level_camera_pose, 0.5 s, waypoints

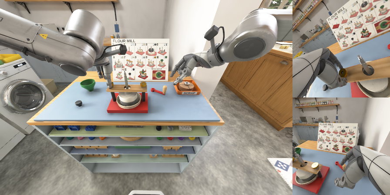R 119 199 377, -58 82 1, 2 0 100, 28, tips 14 20 134, 17 81 135, 6 47 80, -11 44 71. L -171 237 396, 0 100 0, 34 0 -94, 16, tips 15 -28 134, 17 -74 135, 7 -47 80, -11 -43 72. Camera 382, 0 63 77, 100 0 0
R530550344442582501502500600028t500500500i500500500m500500500r500500500 L457559349500600500534500406016t500500500i500500500m500500500r500500500

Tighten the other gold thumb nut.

Rm500500499 L457559349500600500534500406000t500493499i500506499m500500497r500500497
